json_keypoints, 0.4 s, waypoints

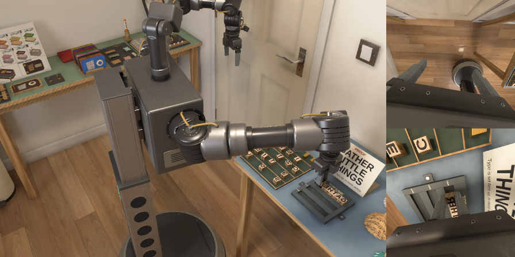R 568 -296 38, 0 0 -100, 98 19 0, 23. L 524 426 225, 0 0 -100, 0 -100 0, 110. Base. Camera -189 -1001 1070, 25 73 -63, 93 -36 -4
{"right": {"points": [567.5, -296.2, 158.5, 546.5, -300.6, 38.5, 588.6, -292.4, 38.5]}, "left": {"points": [524.4, 426.1, 345.0, 524.3, 361.1, 225.0, 524.2, 491.1, 225.0]}, "base": [0.0, 0.0, 0.000]}

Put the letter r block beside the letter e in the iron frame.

{"right": {"points": [567.4, -297.7, 145.0, 557.8, -299.8, 25.0, 577.5, -296.0, 25.0]}, "left": {"points": [524.1, 426.2, 345.0, 524.1, 361.2, 225.0, 524.1, 491.2, 225.0]}}
